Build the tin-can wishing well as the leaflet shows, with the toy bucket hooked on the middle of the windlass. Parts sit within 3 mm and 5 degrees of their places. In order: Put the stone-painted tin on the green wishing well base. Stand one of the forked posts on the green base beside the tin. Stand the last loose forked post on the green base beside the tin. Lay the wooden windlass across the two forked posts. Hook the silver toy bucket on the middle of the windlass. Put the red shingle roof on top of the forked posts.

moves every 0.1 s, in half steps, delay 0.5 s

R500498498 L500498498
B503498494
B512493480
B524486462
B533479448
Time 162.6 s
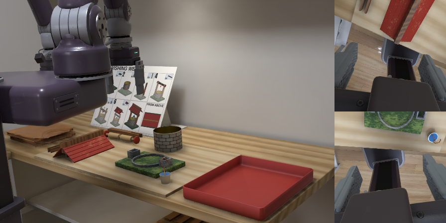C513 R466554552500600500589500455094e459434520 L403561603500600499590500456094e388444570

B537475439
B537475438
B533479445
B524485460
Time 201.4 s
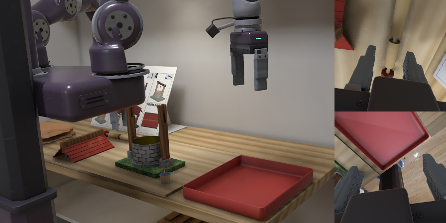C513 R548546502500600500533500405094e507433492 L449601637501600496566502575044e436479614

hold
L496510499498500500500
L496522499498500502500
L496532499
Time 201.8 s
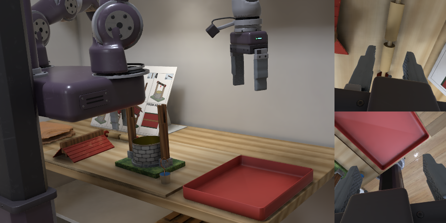C513 R548546502500600500533500405094e507433492 L449601639500600500566500575044e436479614

L496536499498500502500
L494536499
L496530501
L496524501
L496518499
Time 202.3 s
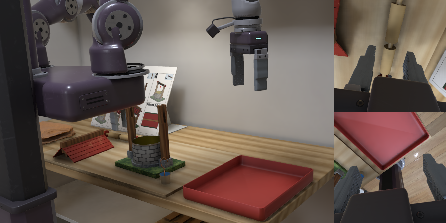C513 R548546502500600500533500405094e507433492 L449603639500600499566501575044e436482615

L496512497
hold
L500498500
L500496500500500500460
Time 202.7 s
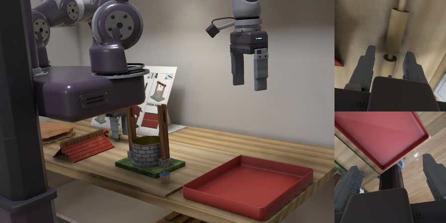C513 R548546502500600500533500405094e507433492 L448611639499600498566502575044e437489616

L500498500500500500460
L498498500500500500468
hold
hold
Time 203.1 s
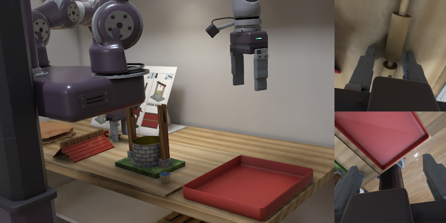C513 R548546502500600500533500405094e507433492 L448614639499600498566502575044e437492617

L500498498
hold
hold
hold
L498484500
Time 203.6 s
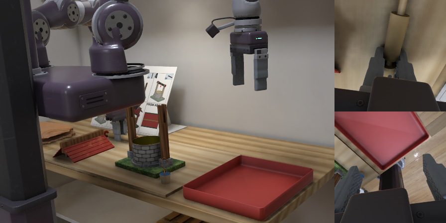C513 R548546502500600500533500405094e507433492 L448614639499600498566502575020e436492617

L501466496
L509450481
L520444460500500500500
L535442438
L547444422500502500500
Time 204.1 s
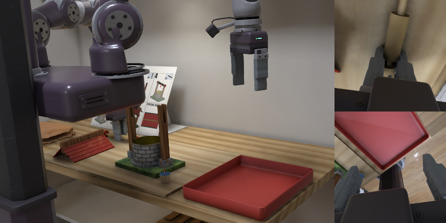C513 R548546502500600500533500405094e507433492 L448614639499600498566502575020e437492617

L551444412
L551446410
L551446410498502498500
L551446412
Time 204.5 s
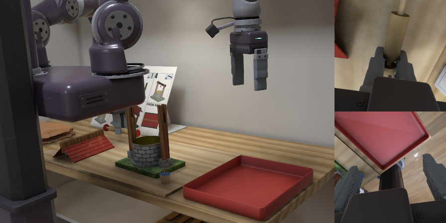C513 R548546502500600500533500405094e507433492 L450605636499600499566502575020e438482614

L551446412
L551446410498502500500
L551446410
L551446410
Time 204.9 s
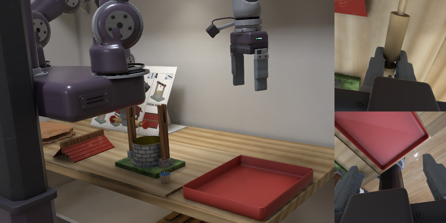C513 R548546502500600500533500405094e507433492 L460593619499600500567501575020e447470602

L551446410498502500500
L551446410
L551444412498502498500
L551444412
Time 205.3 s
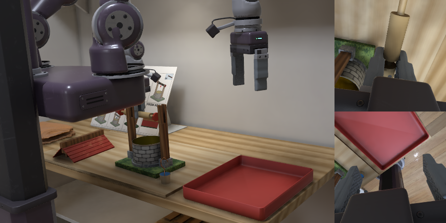C513 R548546502500600500533500405094e507433492 L471582601499600500568500574020e453459587

L551446412
L550448414498502500500
L543456423
L533468436
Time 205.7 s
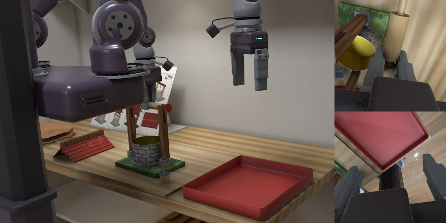C513 R548546502500600500533500405094e507433492 L482571583499600501569500573020e455450571

L512492461
L498512486
L492514499
hold
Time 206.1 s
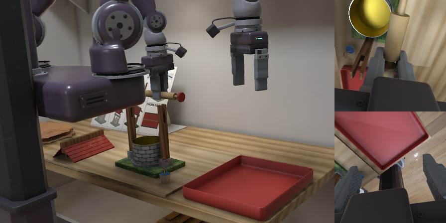C513 R548546502500600500533500405094e507433492 L491562567500600501569499572020e455445557

hold
L496498499
hold
hold
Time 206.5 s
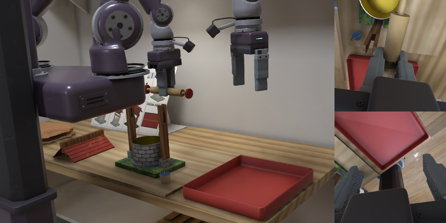C513 R548546501500600500533500405094e507433492 L496558556500600500570500572020e455444552

hold
L496498501
hold
L496498499
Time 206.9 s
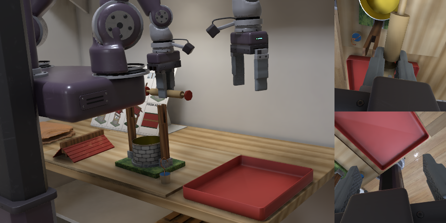C513 R548546502500600500533500405094e507433492 L496559556500600500570500572020e455445552

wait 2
L486500502
L473500506
L458500512
L447498515
L441500516500502500500
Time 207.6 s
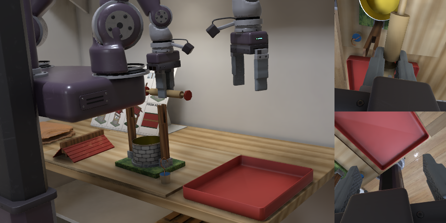C513 R548546502500600500533500405094e507433492 L496559557500600500570500572020e455445552

L441502516
L454508512
L471512506
L485514504
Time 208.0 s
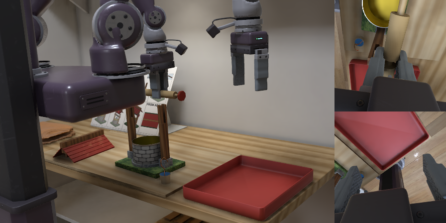C513 R548546502500600500533500405094e507433492 L490559558500600500570500572020e453443553

L494514503
L496516501
L496516499
L498518500
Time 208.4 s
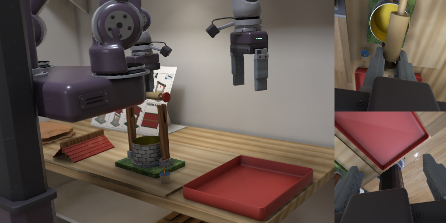C513 R548546502500600500533500405094e507433492 L480560561500600500570500571020e449440555

L498522500
L496530499
Re498500500 L496536499e532524504
L498538500
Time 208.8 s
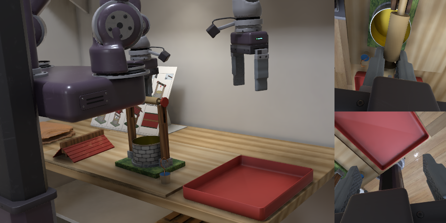C513 R548546502500600500533500405094e507433492 L479564562500600500570500571020e451442556

L498536500
L496528499
L496518499
L496512499
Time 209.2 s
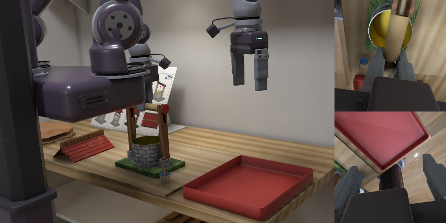C513 R548546502500600500533500405094e507433492 L479570561500600500570500571020e455446557

L498510500
hold
hold
hold
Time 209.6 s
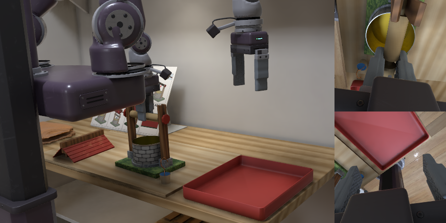C513 R548546502500600500533500405094e507433492 L479577561500600500570500571020e460451558

L496500499500500500516
hold
hold
hold
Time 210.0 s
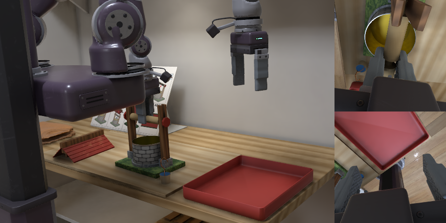C513 R548546502500600500533500405094e507433492 L479578561500600500570500571020e462453558

L498496500
L498486500
L496474499
L496460499
L498452500
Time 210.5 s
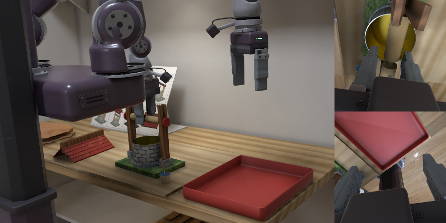C513 R548546502500600500533500405094e507433492 L479579561500600500570500571036e462453558

L498458500
L498470502
L498484502
hold
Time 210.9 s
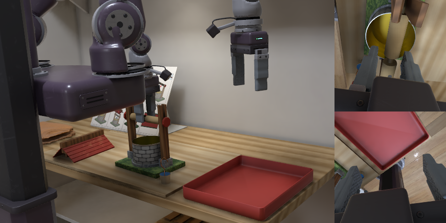C513 R548546502500600500533500405094e507433492 L479576561500600500570500571036e460451558

hold
B499500500
B491497500
B477493500
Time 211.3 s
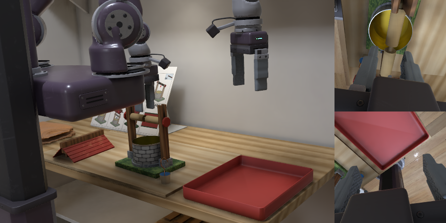C513 R548546502500600500533500405094e507433492 L479568561500600500570500571036e455445557

B462488500
B452485500
B451484500
B457486500
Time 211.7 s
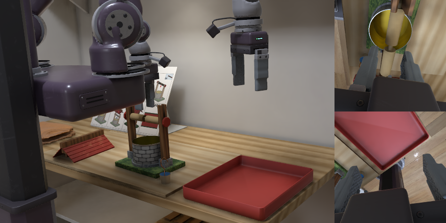C513 R548546501499600500533500405094e507433492 L479567561500600500570500571036e454445557

B470491499
R506502515498500500500 B486496500
R504500515
R502500512
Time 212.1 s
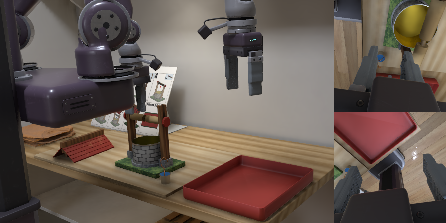C513 R540546485500600500533500405094e500433478 L471567545500600500570500571036e448444543

hold
hold
hold
hold
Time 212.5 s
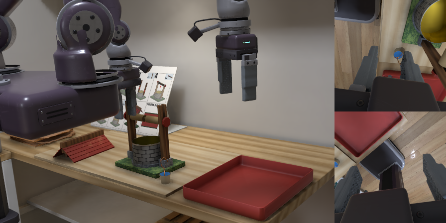C513 R536546475500600501532500405094e495433466 L467567535500600501570500571036e443445531

hold
hold
L500502500501508496500
L501506496503516492509
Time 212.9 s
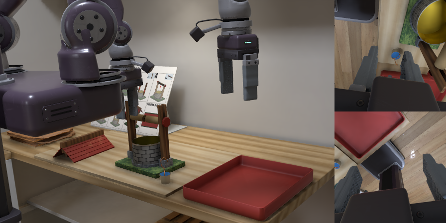C513 R537546477500600500533500405094e495433467 L468567536500600500570500571036e443445531

L503512496506526487500
L506514497509534481500
L508516497507536481500
L509514495505536480500
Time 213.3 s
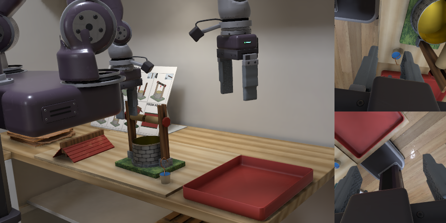C513 R537546476500600500533500405094e495433467 L468567536500600500571500571036e443445531

L509516495507536479500
L509520493508540475500
L508524489510546473500
L510526489510550469500
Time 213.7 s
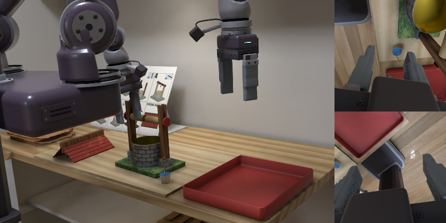C513 R537546476500600500533500405094e495433467 L469570535511599503583489555045e444446530

L512526490511550467500
L512526490515548468500
L511526491519546466500
L509526493523544467500
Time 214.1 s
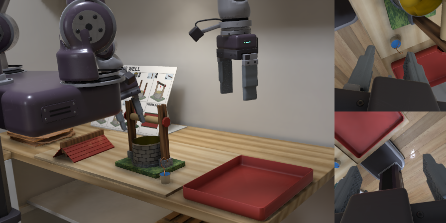C513 R536546476500600500533500405094e495433467 L472574534527596502592473529045e438451529

Re502500500 L509524491527544469500e409570485
Re504500501 L509526491530544474500e424562483
L503528490535546479500e480556495
L501530492538546489500e536536505
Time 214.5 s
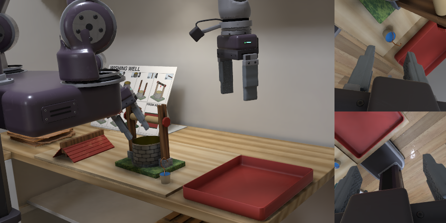C513 R537546476500600500533500405094e495433467 L476580532549587498587451492045e439459531

L503532492539546497500e544528504
L505532493540546502500e527526498
R498498500e496504499 L503532492540546504500e513524492
L501530492538544503500
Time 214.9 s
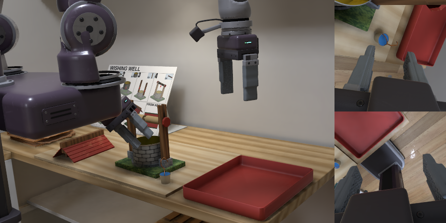C513 R537546476500600500533500405094e496433467 L479585530565576495567440456045e431472531

L501528492538546503500
L503528492538546505500
L505528495536544505500
L505524495532540502500
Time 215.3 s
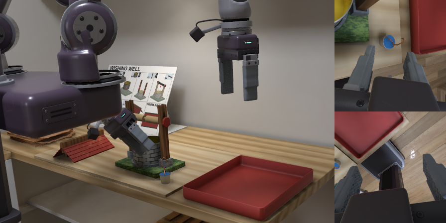C513 R537547476500600500533500405094e496433467 L481592529565576495545456422045e438478531

L501520494526534502500
L501512496520524501500
L498508498512516502500
L498502500506508501500
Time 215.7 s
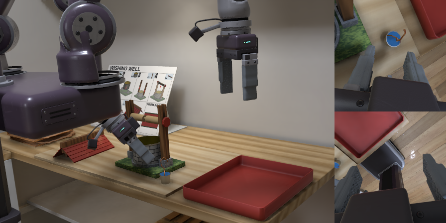C513 R536546476500600500533500405094e496433467 L482598527561579495516481403045e440483530

hold
hold
L504508501500500500500
L510516499
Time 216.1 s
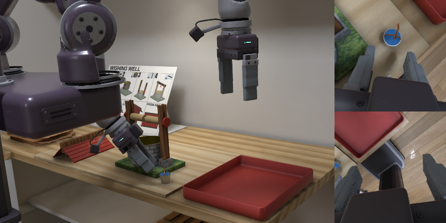C513 R537546476500600500533500405094e496433467 L483602526559581496494499400045e441487528

L516522498500502498500
L520526499
L520526499
L518522499
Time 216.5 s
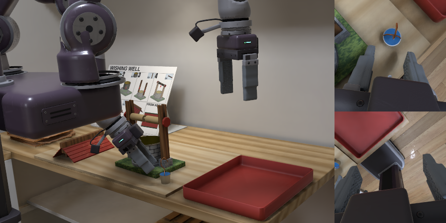C513 R537546476500600500533500405094e496433467 L483603526558581495492500400045e441487528

L514520498
L518524499498502500460
L518524499498502502460
L517524496496504501460
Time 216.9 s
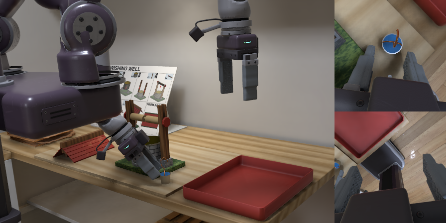C513 R537546476500600500533500405094e496433467 L487608526559581495491500400045e443492528

L501526490494504503489
hold
L497526490
hold
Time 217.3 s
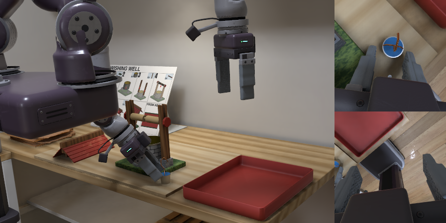C513 R535546476501600500533500405094e496433467 L489609527560580498492503400026e444494527

hold
hold
hold
L497516494495502503500
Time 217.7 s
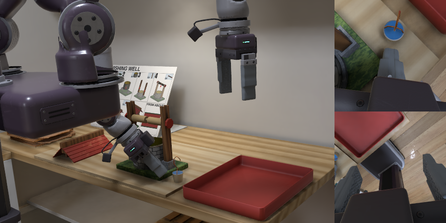C513 R536546476500600500533500405094e496433467 L491609527561580497492503400000e445494528

L497504495498500502500
L498488498498498502500
L502474498496496501500
L502466500496496501500
L500474500495496503540
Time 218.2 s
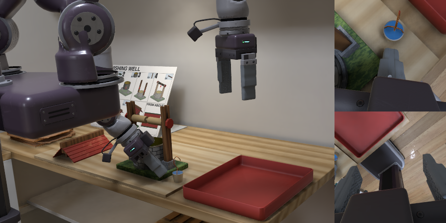C513 R536546476500600500533500405094e496433467 L491609527561580497492503400000e445494528

L498486500498498502540
L500496500498498500540
L498500500500500500511
hold
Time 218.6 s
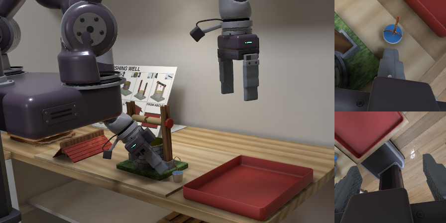C513 R537546476500600500533500405094e495433466 L492605527560580498494502400000e444492527

hold
hold
L506504499500502500500
L518510499500504500500
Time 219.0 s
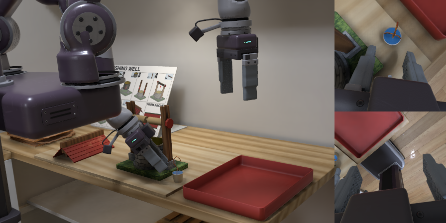C513 R537546476500600500533500405094e496433467 L492603527559581498495500400045e444488527

L529516498500506500500
L531520498498506500500
L524524499
L512526500500502500500
L504522499
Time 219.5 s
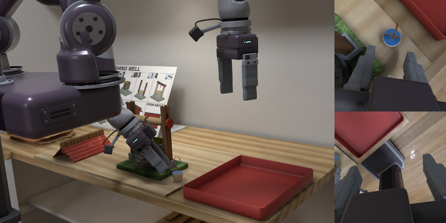C513 R536546476500600500533500405094e496433467 L493604527559581497494501400045e444489527

L502518498
hold
L498502500
hold
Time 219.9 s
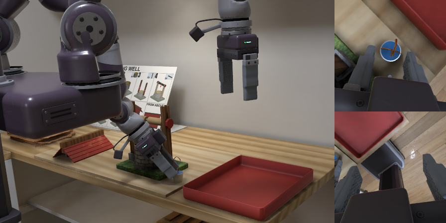C513 R537546476500600500533500405094e496433467 L499609527558581495491500400045e447494528

L498498500500500500460
L498498500500500500460
L498498500500500500460
L498500500500500500490
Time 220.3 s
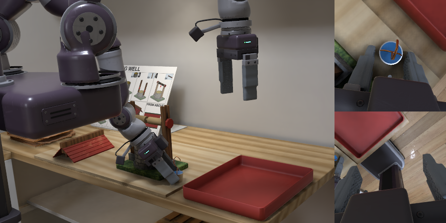C513 R537546476500600500533500405094e495433467 L500612527558581495490500400045e448498528

L498498500500500500490
L496498499500500500490
hold
hold
